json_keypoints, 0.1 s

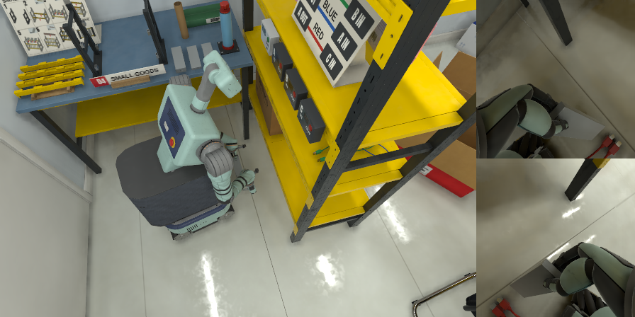R 369 -127 181, 4 49 -87, 3 -87 -49, 9, tips 13 29 104, 18 49 105, 4 50 105. L 372 124 183, -2 -47 -88, -5 -88 47, 9, tips 13 -28 104, 18 -49 105, 3 -49 105. Base. Camera 50 -790 1829, 18 47 -86, 90 -42 -5
{"right": {"points": [364.6, -186.4, 285.3, 368.6, -114.6, 188.2, 369.4, -139.5, 174.1], "thumb": [13.0, 28.5, 104.3], "index": [17.8, 49.3, 104.8], "middle": [3.7, 50.1, 105.1]}, "left": {"points": [375.1, 179.7, 288.9, 371.6, 111.2, 189.4, 373.1, 136.5, 176.1], "thumb": [13.3, -27.9, 104.1], "index": [18.0, -49.1, 104.9], "middle": [3.0, -49.2, 105.2]}, "base": [0.0, 0.0, 0.000]}

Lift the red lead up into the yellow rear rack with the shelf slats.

{"right": {"points": [361.5, -182.8, 283.8, 366.7, -115.6, 184.0, 367.2, -133.1, 174.3], "thumb": [14.8, 47.8, 97.0], "index": [17.0, 37.5, 100.1], "middle": [3.9, 44.4, 102.8]}, "left": {"points": [372.3, 175.3, 286.4, 369.4, 111.5, 184.3, 370.5, 129.3, 175.1], "thumb": [14.9, -47.6, 96.2], "index": [17.0, -38.0, 100.8], "middle": [3.7, -42.8, 102.9]}, "base": [0.2, 0.0, 0.000]}
